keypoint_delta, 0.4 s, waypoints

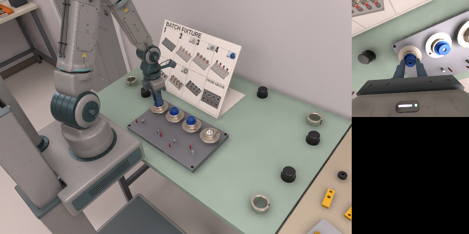R -171 773 937, -1 100 0, 49 1 -87, 28. Base. Camera 850, -8 68 73, 99 12 0

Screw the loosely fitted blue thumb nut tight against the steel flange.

R502500500534501477468500524 B500500500
